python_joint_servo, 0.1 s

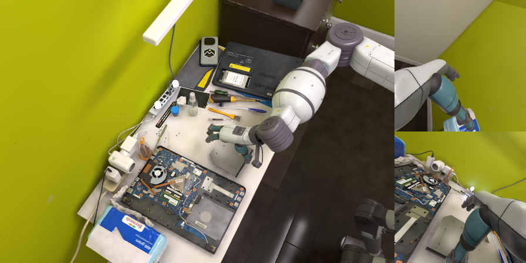R joints 118 25 -88 111 40 -91 89, 749 71 822, 10 0 -100, 99 -7 10, 119, tips 21 -22 146, 30 135 150, 6 136 151. L joints 45 30 42 132 26 -79 93, 631 605 1034, 95 -23 -22, -20 -97 12, 119, tips 21 13 152, 30 -130 154, 6 -130 154. Torso joints 281. Camera 555 599 1948, 25 -42 -87, -88 -48 -2
right.servo_j([2.061, 0.433, -1.534, 1.936, 0.701, -1.583, 1.551])
right.gripper.move(0.119)
right.move_thumb(0.021, -0.022, 0.146)
right.move_index(0.030, 0.135, 0.150)
right.move_middle(0.006, 0.136, 0.151)
left.servo_j([0.778, 0.518, 0.733, 2.304, 0.459, -1.381, 1.623])
left.gripper.move(0.119)
left.move_thumb(0.021, 0.013, 0.152)
left.move_index(0.030, -0.130, 0.154)
left.move_middle(0.006, -0.130, 0.154)
torso.move(0.281)

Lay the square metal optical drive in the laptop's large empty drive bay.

right.servo_j([2.060, 0.467, -1.523, 1.952, 0.749, -1.579, 1.530])
right.move_thumb(0.021, -0.019, 0.148)
left.servo_j([0.778, 0.518, 0.733, 2.303, 0.457, -1.381, 1.623])
